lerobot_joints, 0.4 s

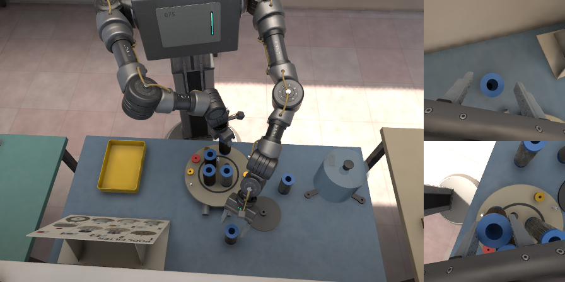R joints 89 -9 -116 95 -52 -1 -103, 390 88 186, -9 19 -98, 90 44 1, 50. L joints 73 8 -101 45 -34 0 -94, 741 61 155, 43 -38 -82, -65 -76 0, 74. Torso joints 883. Base. Camera 1050 -32 1319, -50 5 -86, 13 99 -2
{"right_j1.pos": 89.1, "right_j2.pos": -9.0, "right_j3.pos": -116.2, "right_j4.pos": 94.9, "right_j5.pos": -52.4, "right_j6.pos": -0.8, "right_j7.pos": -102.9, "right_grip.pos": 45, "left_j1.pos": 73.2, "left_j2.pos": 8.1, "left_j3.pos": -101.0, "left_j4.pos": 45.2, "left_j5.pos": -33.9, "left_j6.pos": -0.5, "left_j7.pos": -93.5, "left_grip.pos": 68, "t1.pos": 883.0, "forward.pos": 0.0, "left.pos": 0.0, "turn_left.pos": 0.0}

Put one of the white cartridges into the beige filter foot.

{"right_j1.pos": 88.6, "right_j2.pos": 1.3, "right_j3.pos": -115.1, "right_j4.pos": 117.1, "right_j5.pos": -55.6, "right_j6.pos": -15.1, "right_j7.pos": -79.9, "right_grip.pos": 36, "left_j1.pos": 73.2, "left_j2.pos": 8.0, "left_j3.pos": -101.1, "left_j4.pos": 45.1, "left_j5.pos": -33.7, "left_j6.pos": -0.4, "left_j7.pos": -93.7, "left_grip.pos": 68, "t1.pos": 883.1, "forward.pos": 0.1, "left.pos": 0.0, "turn_left.pos": 0.0}
